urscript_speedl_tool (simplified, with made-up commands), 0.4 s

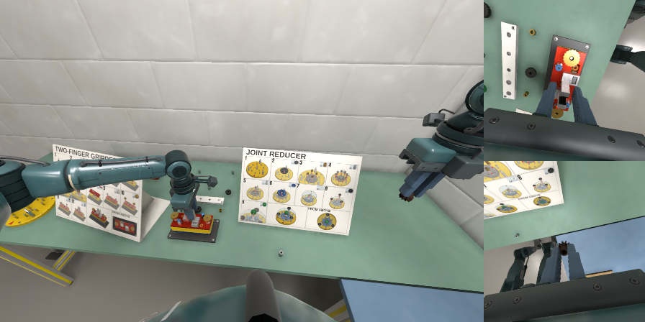R 380 274 243, 1 100 -1, 100 -1 -9, 13. L -171 480 331, 0 100 -1, -9 -1 -100, 28. Base. Head 5 38. Camera 601, 0 62 79, 100 0 0

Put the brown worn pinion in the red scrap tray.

right: speedl(in_tool([0.000, 0.000, 0.000, 0.00, 0.00, 0.00]), a=5)
right: rq_move(255)
left: speedl(in_tool([-0.045, 0.011, -0.119, 0.00, 0.01, -0.50]), a=5)
left: rq_move(191)
set_base([0.000, 0.000, 0.000])
set_head([0.00, 0.00])
